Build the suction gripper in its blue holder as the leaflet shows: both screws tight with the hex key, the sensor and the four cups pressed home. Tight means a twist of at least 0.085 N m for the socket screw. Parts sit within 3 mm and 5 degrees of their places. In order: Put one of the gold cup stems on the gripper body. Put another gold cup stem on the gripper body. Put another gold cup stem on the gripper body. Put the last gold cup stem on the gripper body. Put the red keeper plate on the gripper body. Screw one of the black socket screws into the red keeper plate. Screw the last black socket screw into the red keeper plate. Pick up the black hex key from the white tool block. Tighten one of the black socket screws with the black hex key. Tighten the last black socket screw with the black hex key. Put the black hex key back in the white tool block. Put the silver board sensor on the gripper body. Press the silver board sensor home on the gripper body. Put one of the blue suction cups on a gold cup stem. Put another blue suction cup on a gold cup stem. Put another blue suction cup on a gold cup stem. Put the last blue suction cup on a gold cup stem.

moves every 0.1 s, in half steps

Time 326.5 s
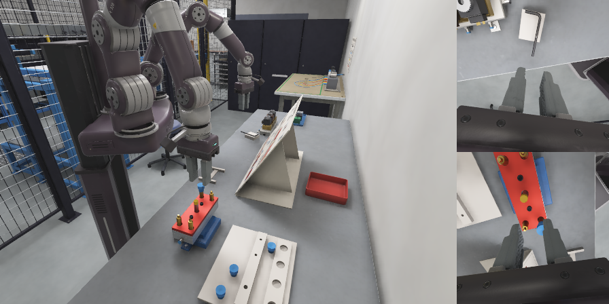C528 R483591376501600500412501548031e452475400 L521590536500600500432500427024e469488523

R513490400500538500500
R517496382500542500500
R519502374499544502500
R523516374497548501500
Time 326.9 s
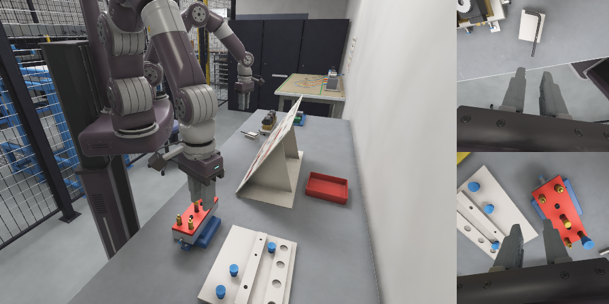C528 R487590351500600501431499573031e456480387 L521590536500600500432500427024e469488523

R528532378497550501500
R531546391497550501500
R532552407498550499500
R528550429496544498500
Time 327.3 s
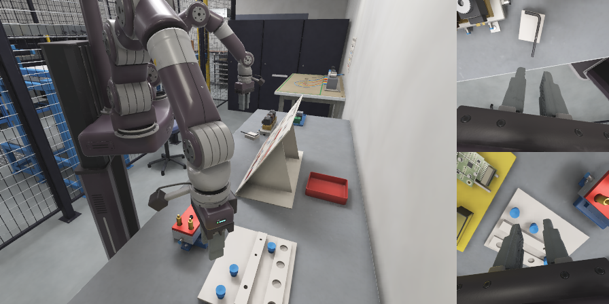C528 R494601328500600502462498593031e464494370 L521590536500600500432500427024e469488523

R523542447496536498500
R513528467496526498500
R507516479496516498500
R504508491
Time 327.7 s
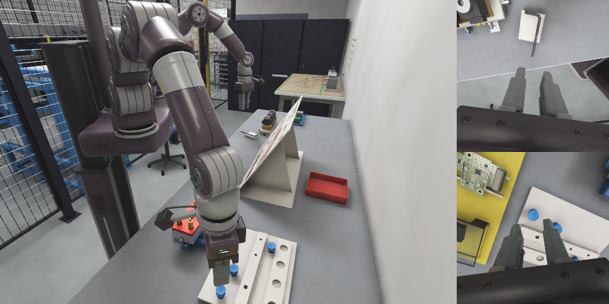C528 R497606322500600500478500598031e467502364 L521590536500600500432500427024e469488523

hold
R499498502
hold
hold
hold
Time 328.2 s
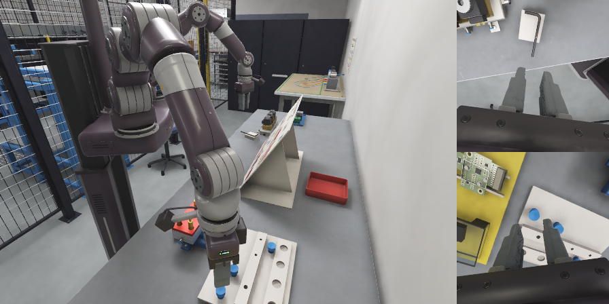C528 R497607322500600500478500598031e467503364 L521590536500600500432500427024e469488523

R497510501500504500500
R498524504500506500500
R498540504500508500500
R498550504500510500500
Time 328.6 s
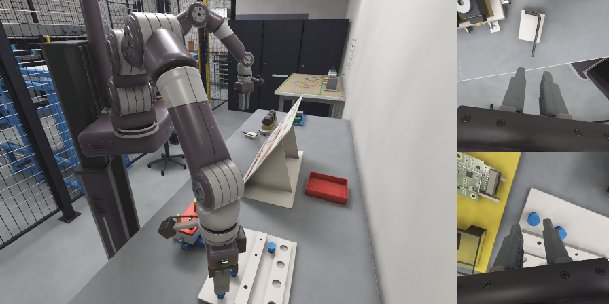C528 R497613322500600500483500598031e468506363 L521590536500600500432500427024e469488523

R498548504500510500500
R498540504
R498532504498502499500
R497522503
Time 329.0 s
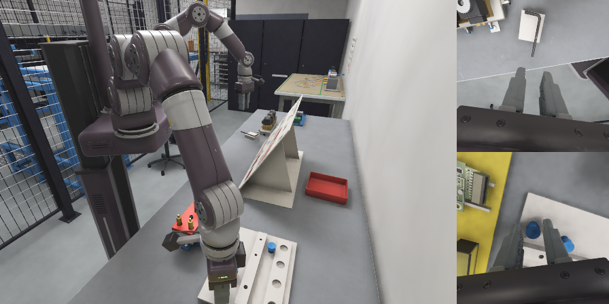C528 R498622322500600500486500599031e470513360 L521590536500600500432500427024e469488523

R497510503
R497502501500500500500
hold
R499496502500500500469
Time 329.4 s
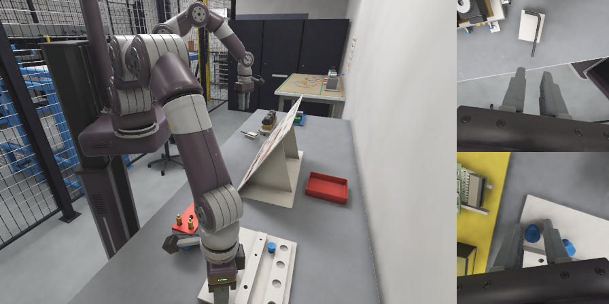C528 R497623322500600500486500599031e471514360 L521590536500600500432500427024e469488523

R499496502
R497498501
hold
hold
hold
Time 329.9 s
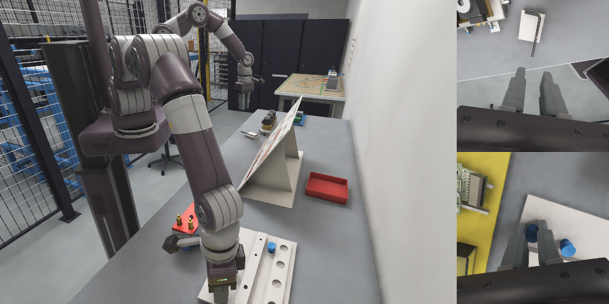C528 R497623322500600500486500599018e470514360 L521590536500600500432500427024e469488523

R497484501
R497468501
R497442503
R497420503
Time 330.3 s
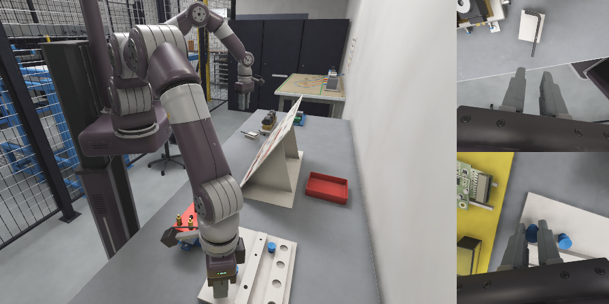C528 R497617322500600500486500599018e469509362 L521590536500600500432500427024e469488523

R496414505
R492422507
R487442514
R476458524
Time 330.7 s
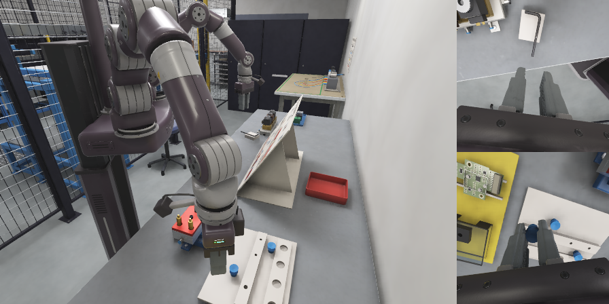C528 R496601324500600500486500599018e466498367 L521590536500600500432500427024e469488523

R459458541500498500500
R446452559500496500500
R434452580
R430460593
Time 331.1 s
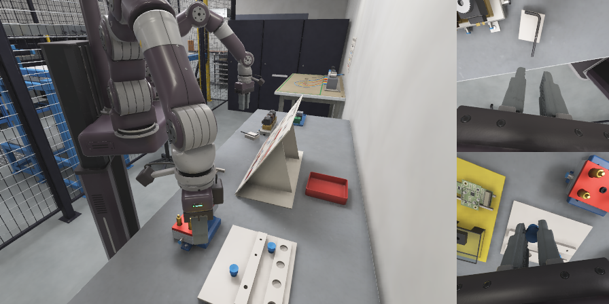C528 R486592335501600499485501599018e457486377 L521590536500600500432500427024e469488523

R435474593
R443488584504502502500
R454496567
R467500548502502501500
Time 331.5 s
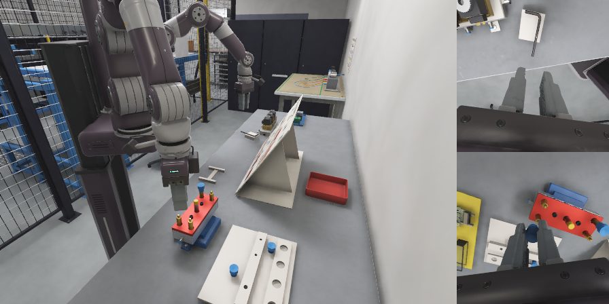C528 R474589353500600499486501599018e449477389 L521590536500600500432500427024e469488523

R478514529
R488524516
R494528508
R497522503500502500500
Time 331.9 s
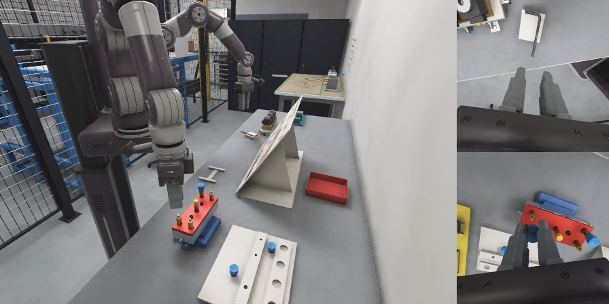C528 R471593357500600500486500599018e449478389 L521590536500600500432500427024e469488523

R497512501
hold
hold
hold
hold
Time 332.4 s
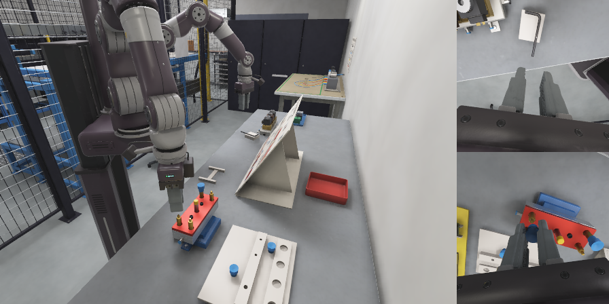C528 R471595357500600500487500599018e450479388 L521590536500600500432500427024e469488523

R498502499
R498506499
R496508500
R496508500
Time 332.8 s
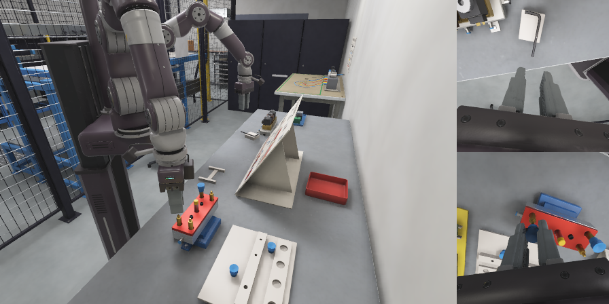C528 R471596357500600500487500599018e450480387 L521590536500600500432500427024e469488523

R497508501
R498508499
R498508499
R497506501
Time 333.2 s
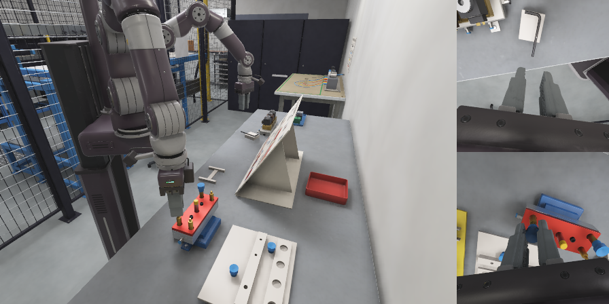C528 R471598357500600500487500599018e451481386 L521590536500600500432500427024e469488523

R497506501
R497504501
R497504501
R497506501
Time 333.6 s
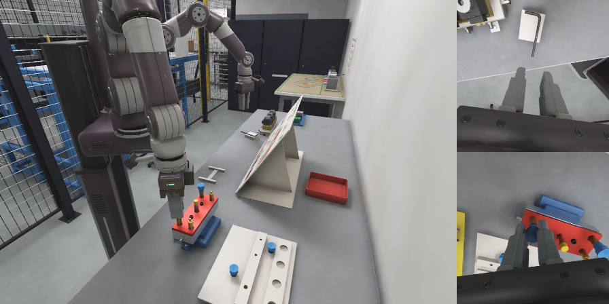C528 R471600357500600500487500599018e452482385 L521590536500600500432500427024e469488523

R497508501
R497506501
R497506501
hold
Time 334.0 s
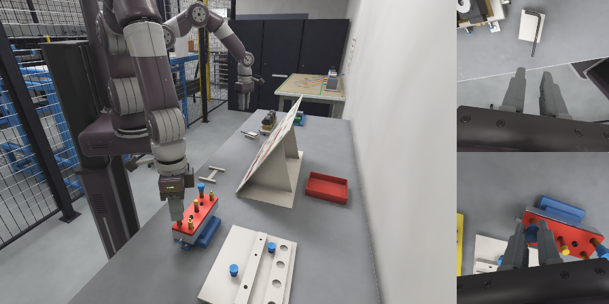C528 R471602357500600500487500599018e452483384 L521590536500600500432500427024e469488523

hold
hold
hold
hold
hold
hold
R497498501
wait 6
R497498501500500500514
R497498501500500500508
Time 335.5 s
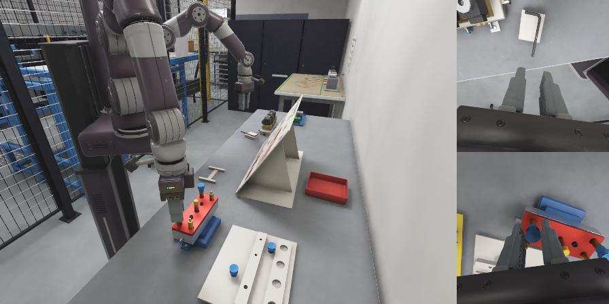C528 R471602357500600500487500599032e452483384 L521590536500600500432500427024e469488523

hold
hold
R498496499
R498486499
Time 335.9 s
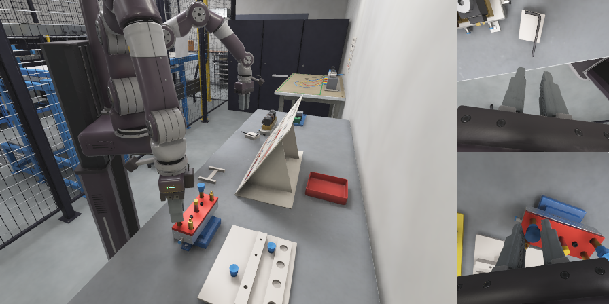C528 R471602357500600500487500599026e452483384 L521590536500600500432500427024e469488523

R498472499
R497458501
R500450500500502500505
R507462494500508500500
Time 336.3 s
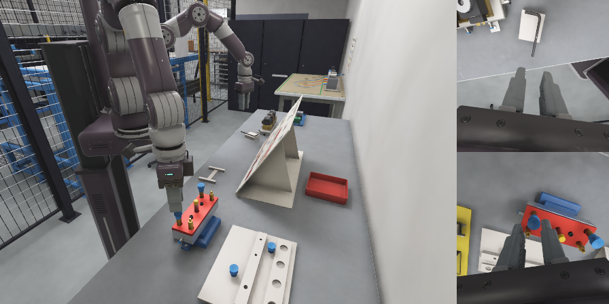C528 R471593356500600500488500599031e449478389 L521590536500600500432500427024e469488523

R516482485500514500500
R535494468500524500500
R554498455500532500500
R566504447500532500500
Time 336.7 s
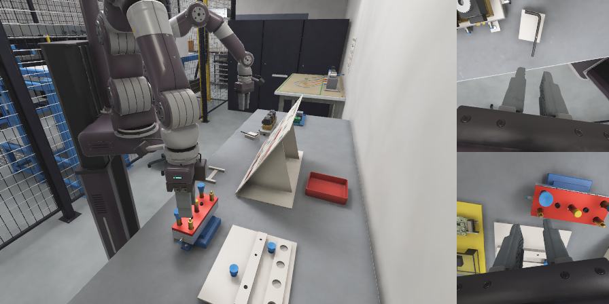C528 R480592349499600500508500600031e453480386 L521590536500600500432500427024e469488523

R570514444500530500500
R576534445499530497500
R579550453499530497500
R570550464499526497500
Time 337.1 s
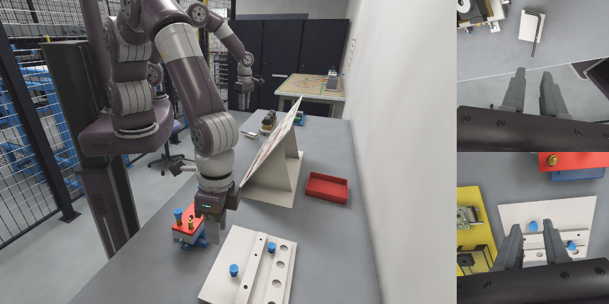C528 R495598339499600500527500596031e465491376 L521590536500600500432500427024e469488523

R553544476499520497500
R535532486497514497500
R519520491498508499500
R508506497
